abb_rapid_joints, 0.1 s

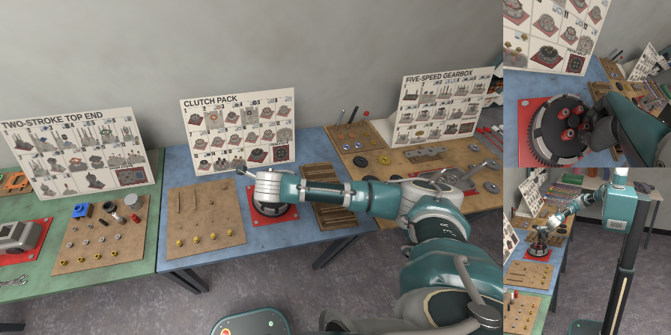R joints 46 45 -80 111 20 -97 112, 469 -181 882, -2 -2 -100, 70 -72 0, 6, tips 15 30 124, 16 59 126, 7 44 68, -10 41 60, -22 40 55. Torso joints 812. Base. Head -11 53. Camera 126 -18 1525, 59 -11 -80, -19 -98 0
MoveAbsJ [46.3,44.8,-79.9,111.1,20.0,-97.3,111.9], vmax, fine, tool0;
g_MoveTo 6.1;
Set_thumb [15.0,30.3,124.0];
Set_index [15.7,58.7,125.5];
Set_middle [6.6,44.1,68.0];
Set_ring [-9.9,41.3,60.2];
Set_little [-21.6,39.9,54.5];
Set_torso [812.4];
Set_base [0.0,0.0,0.0];
Set_head [-11.0,53.0];

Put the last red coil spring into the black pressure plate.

MoveAbsJ [46.4,44.8,-79.7,111.3,20.2,-97.6,111.8], vmax, fine, tool0;
g_MoveTo 7.2;
Set_thumb [15.0,28.7,124.0];
Set_index [15.7,59.2,124.4];
Set_middle [6.6,44.1,69.0];
Set_ring [-10.0,41.6,60.5];
Set_little [-21.6,39.9,55.6];
Set_base [0.1,0.0,0.0];
